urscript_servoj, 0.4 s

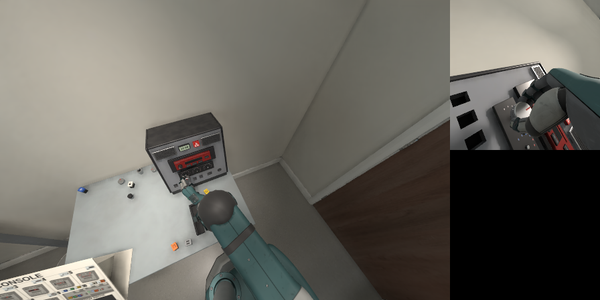R joints -98 72 105 -101 -27, -29 621 168, 14 94 -33, -42 35 84, 28, tips 14 24 124, 21 66 125, 4 68 125. Torso joints 707. Base. Head 60 54. Camera -23 237 889, 30 51 -81, 86 -50 0
servoj([-1.7161, 1.2555, 1.8287, -1.7602, -0.4687])
rq_move(181)
set_thumb([0.014, 0.024, 0.124])
set_index([0.021, 0.066, 0.125])
set_middle([0.004, 0.068, 0.125])
set_torso([0.707])
set_base([0.000, 0.000, 0.0000])
set_head([1.0424, 0.9404])

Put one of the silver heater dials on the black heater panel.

servoj([-1.7139, 1.2615, 1.8078, -1.7450, -0.4730])
rq_move(221)
set_thumb([0.016, 0.046, 0.118])
set_index([0.020, 0.054, 0.121])
set_middle([0.005, 0.058, 0.121])
